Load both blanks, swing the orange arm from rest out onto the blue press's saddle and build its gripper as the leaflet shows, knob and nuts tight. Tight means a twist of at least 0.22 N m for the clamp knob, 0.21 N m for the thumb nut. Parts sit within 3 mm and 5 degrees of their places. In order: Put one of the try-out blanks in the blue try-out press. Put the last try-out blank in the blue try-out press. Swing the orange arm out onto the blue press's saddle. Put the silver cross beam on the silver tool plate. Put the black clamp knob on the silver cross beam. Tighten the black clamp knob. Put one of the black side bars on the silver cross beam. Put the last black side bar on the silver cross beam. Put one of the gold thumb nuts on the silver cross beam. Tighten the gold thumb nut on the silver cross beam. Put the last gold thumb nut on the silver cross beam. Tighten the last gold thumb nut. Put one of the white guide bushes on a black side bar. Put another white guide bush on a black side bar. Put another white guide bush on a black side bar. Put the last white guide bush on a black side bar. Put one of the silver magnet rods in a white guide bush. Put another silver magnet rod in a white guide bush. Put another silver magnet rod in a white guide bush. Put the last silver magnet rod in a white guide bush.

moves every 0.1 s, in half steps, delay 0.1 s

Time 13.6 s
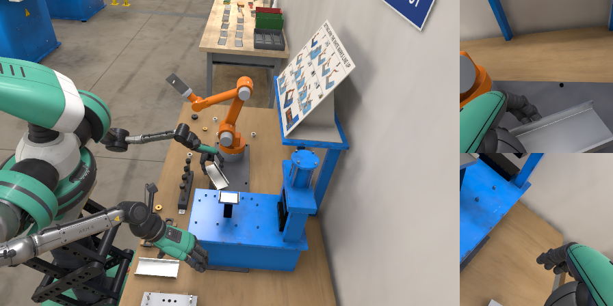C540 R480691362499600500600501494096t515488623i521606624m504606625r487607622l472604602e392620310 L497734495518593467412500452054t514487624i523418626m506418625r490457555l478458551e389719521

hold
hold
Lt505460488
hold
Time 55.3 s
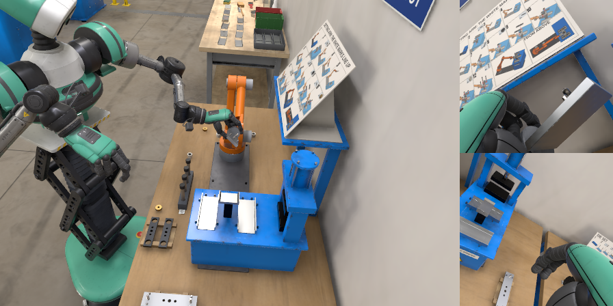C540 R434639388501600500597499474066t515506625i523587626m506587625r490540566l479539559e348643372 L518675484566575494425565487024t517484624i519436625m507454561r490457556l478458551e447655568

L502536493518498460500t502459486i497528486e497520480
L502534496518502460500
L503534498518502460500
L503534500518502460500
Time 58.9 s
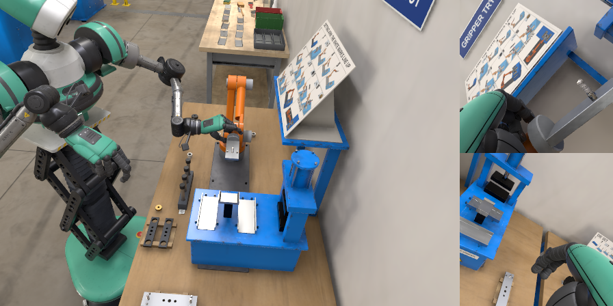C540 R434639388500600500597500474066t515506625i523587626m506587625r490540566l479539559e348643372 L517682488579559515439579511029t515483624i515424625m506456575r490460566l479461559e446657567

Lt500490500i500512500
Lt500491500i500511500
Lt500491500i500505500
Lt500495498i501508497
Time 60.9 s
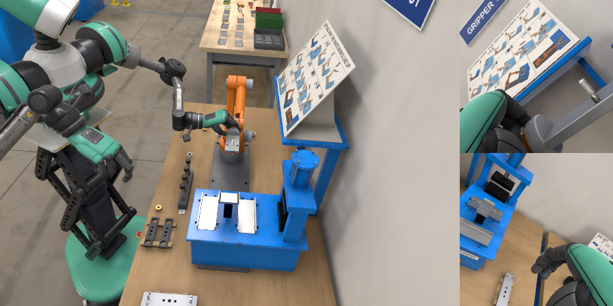C540 R435639388500600500597500474066t515506625i523587626m506587625r490540566l479539559e348643372 L518673485577563504437578495008t515472623i516444623m506455562r490458557l479459551e447656567

L493386490464496499500e512482496
L494394499466496500500e510482497
L496396505466496500500e510480500
L495396511466496500500e508480501
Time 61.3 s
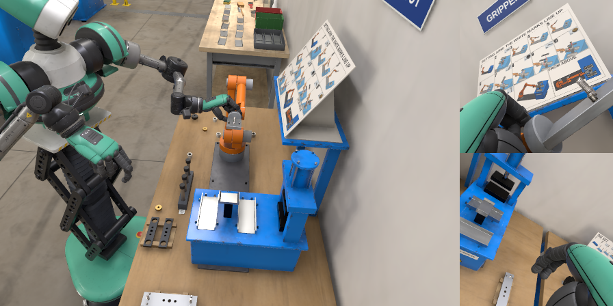C540 R435639388500600500597500474066t515506625i523587626m506587625r490540566l479539559e348643372 L518654484576564491436573475008t514472623i516444623m506455562r490457556l478458551e449653566

L497402517468496501500e506480505
L498406524468496501500e506480508
L499410528467494502500e505480511
L499412533467494502500e504480512
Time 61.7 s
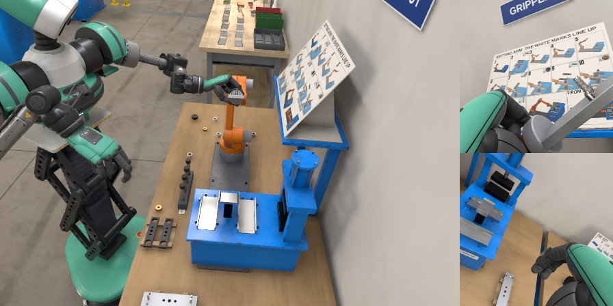C540 R435639388500600500597500474066t515506625i523587626m506587625r490540566l479539559e348643372 L518636487576561477436564457008t514472623i516444623m506455562r490457556l478458551e450649568

L500416537470496502500e500480517
L500428537474498502500e497484520
L499442536478498501500e495486521
L500450537481498501500e495484521
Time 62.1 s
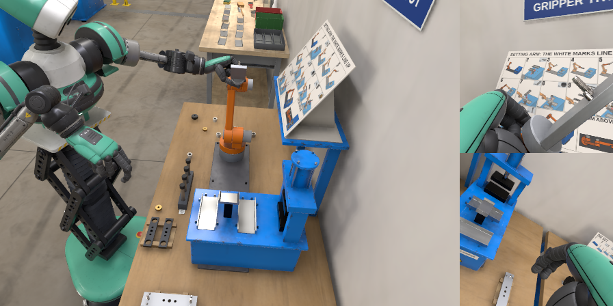C540 R435639388500600500597500474066t515506625i523587626m506587625r490540566l479539559e348643372 L518623493575556465436551443008t514472623i516444623m506455562r490457556l478458551e450646571

L500458530484498502500e497486517
L496478495502496499500
L491502454518498497500
L489520421528502497500
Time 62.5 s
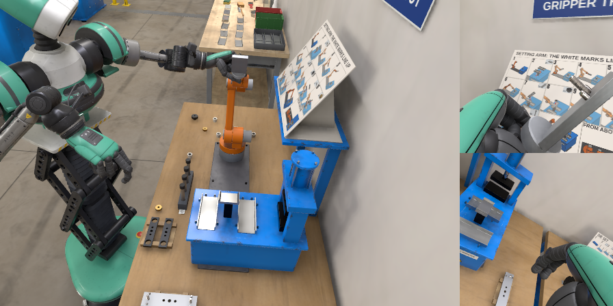C540 R435639388500600500597500474066t515506625i523587626m506587625r490540566l479539559e348643371 L519620495576554464437548439008t513472623i517445622m506455562r490457556l478458551e450645573

L489534397533502498500
L489544387536502498500
L490550388536502498500e516508424
L491552400536502498500e513504426
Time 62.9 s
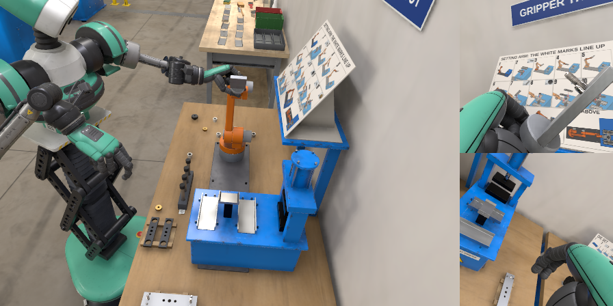C540 R435639389500600499597500474066t515506625i523587626m506587625r490540566l479539559e348643372 L518629479577559476438560450007t514471623i516444622m506455562r490457556l478458551e454648558

L491552407535502497500e508504427
L491556410535504497500e504508428
L491562410536504498500e501508430
L491568410536504498500e496508431
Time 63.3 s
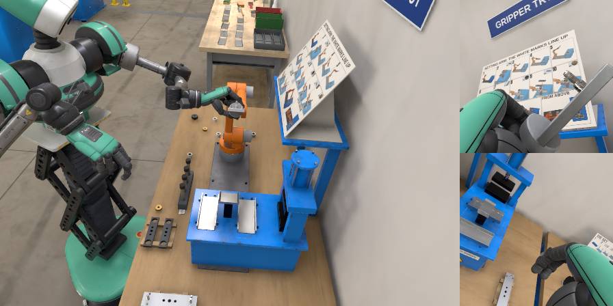C540 R435638390500600499597499474066t515506625i523587626m506587625r490540566l479539559e348643372 L517641464578562489439571464007t515471623i516444622m506455562r490457556l478458551e456650544

L492572414536502498500e491510434
L492574422535504497500e489510434
L492578424535504497500e485510436
L492580429536504498500e481510434
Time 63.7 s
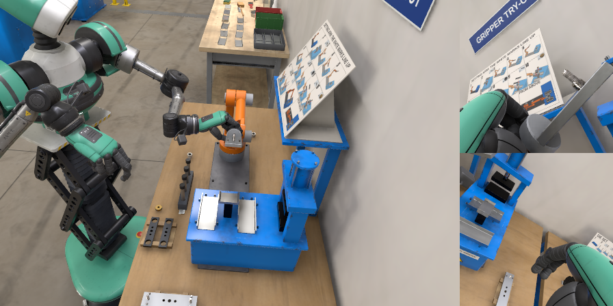C540 R435639389500600499597499474066t515506625i523587626m506587625r490540566l479539559e348643372 L517656451579561502440578480007t516471623i516444622m506455562r490457556l478458551e454652531

L491584434536504498500e479512434
L492586439536504498500e474514437
L491588444536504498500e469516438
L493574453534506495500e471514447
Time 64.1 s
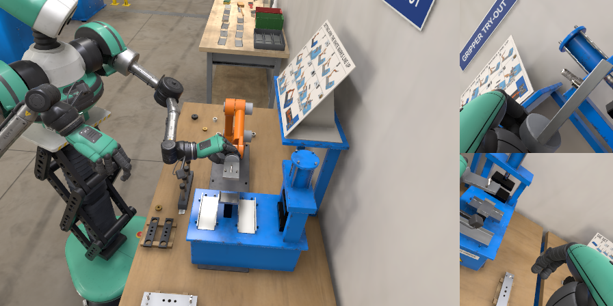C540 R434639389500600499597499474066t515506625i523587626m506587625r490540566l479539559e348643372 L516673442580558515441581497007t517471623i517444622m506455562r490457556l478458551e450655519

L494562462530508493500e475512459
L495548469524508492500e480512465
L494540475521506492500i505526487e481508471
L495532476518506494500e483506477
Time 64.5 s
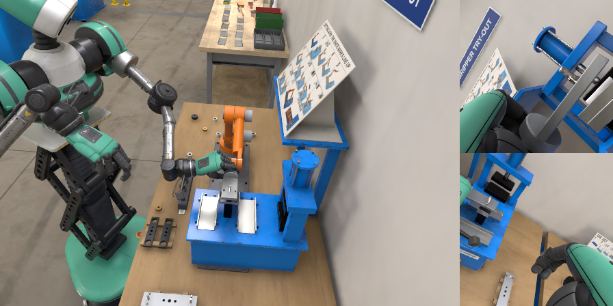C540 R434639389500600499597499474066t515506625i523587626m506587625r490540566l479539559e348643372 L516684437583551522446583511007t519471623i517445622m506455562r490457556l478458551e445658511

L495526479515506497500e487504482
Le492504486
hold
hold
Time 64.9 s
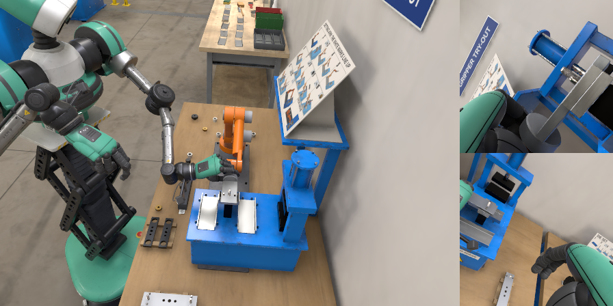C540 R434638389501600499597499474066t515506625i523587626m506587625r490540566l479539559e348643372 L516685437584548523448584515007t518471623i517445622m506454561r490457556l478458551e444658509

hold
L495528484t501474490i504520491m500501501
L495526484t500491498i501507498m500500501
Lt500501500i500500501
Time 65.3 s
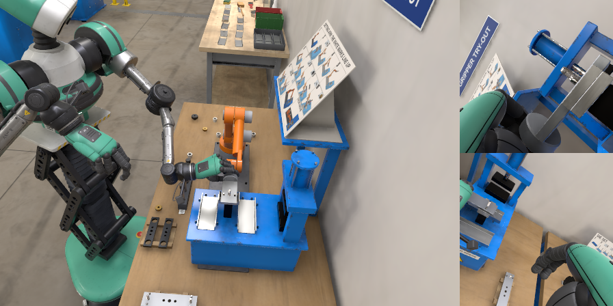C540 R434638389501600499597499474066t515506625i523587626m506587625r490540566l479539559e348643372 L516685437584548523448584515007t518471623i516444622m506453561r490457556l478458551e444658509

L495526484t500502500i500500499
Lt500502500i500501499m500501500
Lt500502500i501502499
Lt500506500i501498500m500501502r500501502l500501501
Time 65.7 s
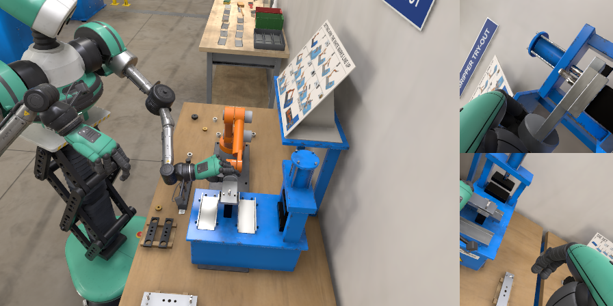C540 R434639389501600500597499474066t515506625i523587626m506587625r490540566l479539559e348643372 L516686436585548522448584516014t517473623i515437624m506453561r490457556l478458551e444658509

Lt499513501i500489501m500504506r500502504l500501503
L496522491t498515501i500482501m500503511r500503505l501502506
L490516490t498510501i500481501m500503514r500501506
L475504486t499504500i500491500l500501502
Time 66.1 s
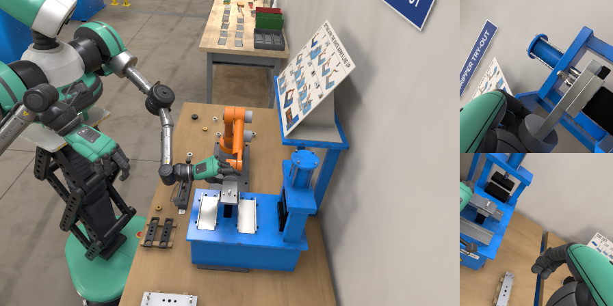C540 R434638389501600500597499474066t515506625i523587626m506587625r490540566l479539559e348643372 L514686436585548522448584517033t516487624i515422625m506456567r490459560l479460555e444659509

L457488485505500504500t499500500i499500500m500500509r500499503l500500502
L443470500505506511500m500499506r500500502
L442460530504508519500i500502500m500500501r500500502
L454460556503512525500m500500497l500500502e540486588
